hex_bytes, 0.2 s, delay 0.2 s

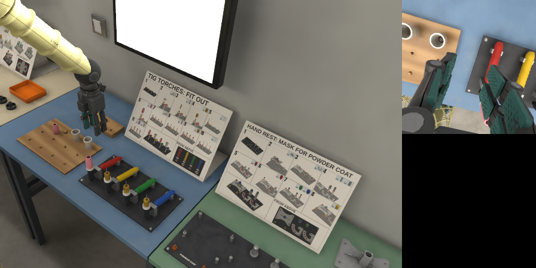R -310 849 1004, 1 100 1, 81 0 -58, 46. Base. Camera 1026, 6 64 76, 100 -10 0

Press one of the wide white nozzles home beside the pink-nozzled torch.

8546928EF8008008008E8800800800
